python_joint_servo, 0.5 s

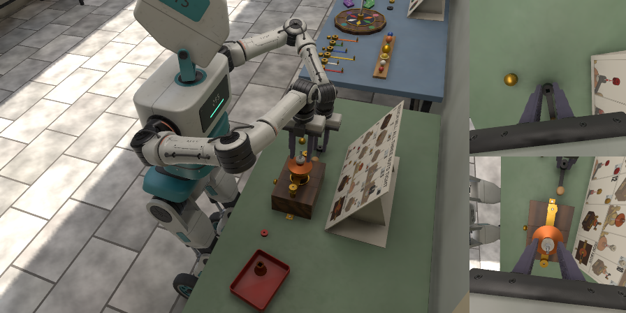R joints 109 10 -96 88 -71 88 -14, 429 13 191, 0 0 -100, 100 1 0, 43. L joints 99 49 -115 106 91 -71 -34, 446 244 24, 0 0 -100, 100 1 0, 24. Torso joints 327. Base. Camera 650 -856 1093, -33 62 -71, 92 39 -8
right.servo_j([1.907, 0.174, -1.671, 1.535, -1.237, 1.544, -0.245])
right.gripper.move(0.043)
left.servo_j([1.734, 0.861, -2.002, 1.843, 1.590, -1.245, -0.602])
left.gripper.move(0.024)
torso.move(0.327)
base.move(0.000, 0.000, 0.000)

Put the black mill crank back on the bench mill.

right.servo_j([1.992, 0.199, -1.600, 1.496, -1.161, 1.653, -0.277])
right.gripper.move(0.046)
left.servo_j([1.915, 0.834, -1.888, 1.862, 1.772, -1.450, -0.578])
left.gripper.move(0.014)
